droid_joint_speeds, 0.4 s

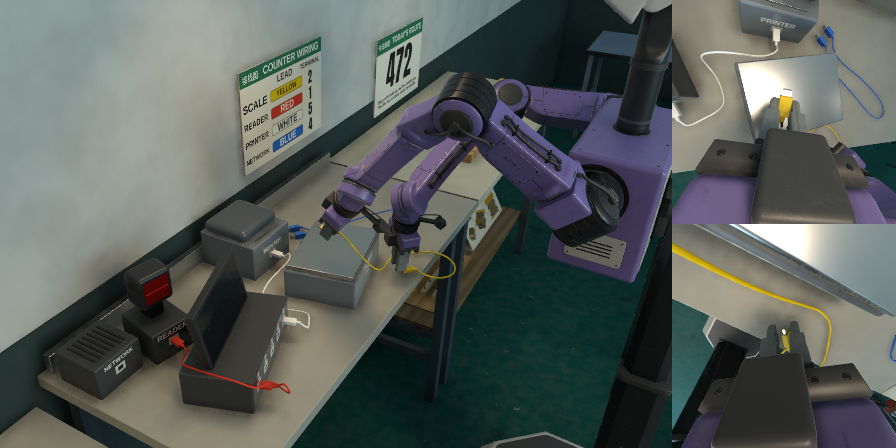R joints 98 -12 48 69 -54 -68 44, 498 67 41, 12 -11 -99, 74 -65 16, 18. L joints 137 18 8 102 12 -9 -21, 612 222 182, 51 -25 -83, -12 -97 22, 16. Torso joints 846. Base. Camera -75 1326 992, 44 -73 -52, -85 -52 1

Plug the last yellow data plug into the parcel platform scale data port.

[-0.09, 0.00, 0.00, -0.06, -0.07, 0.01, -0.01, 0.80, 0.00, 0.00, 0.00, 0.01, 0.00, 0.00, 0.00, 1.00, 0.000, 0.000, 0.000, 0.000]
